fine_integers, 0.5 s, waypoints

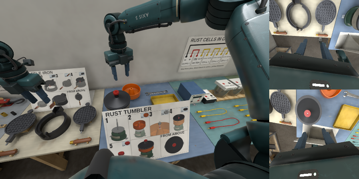R 511 -71 359, 0 -1 -100, 31 -95 1, 52. L 491 287 312, 1 0 -100, -28 -96 0, 46. Base. Head -16 41. Camera 111 -23 616, 73 -21 -66, -27 -96 0
51148,-7101,35948,30963,4917,-5,5176,49117,28685,31154,-31095,4431,-119,4646,0,0,0,-2778,7146

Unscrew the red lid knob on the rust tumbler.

54834,-3552,28399,31039,-4693,36,5176,49275,30300,28975,-31417,174,-86,4646,-9,11,-1,-2779,7134
